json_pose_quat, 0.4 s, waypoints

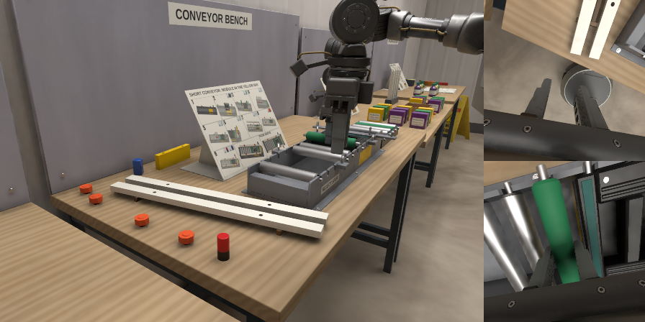R 509 -173 918, 0 0 -100, -19 -98 0, 29. L 410 340 1047, 0 0 -100, 1 -100 0, 39. Base. Camera 329 946 1214, 39 -86 -33, -91 -42 1
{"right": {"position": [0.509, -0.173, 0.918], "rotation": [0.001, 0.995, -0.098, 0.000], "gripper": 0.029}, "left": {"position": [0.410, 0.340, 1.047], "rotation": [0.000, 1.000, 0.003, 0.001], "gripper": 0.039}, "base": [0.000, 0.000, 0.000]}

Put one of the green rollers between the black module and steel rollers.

{"right": {"position": [0.509, -0.173, 0.890], "rotation": [0.001, 0.995, -0.102, -0.001], "gripper": 0.044}}
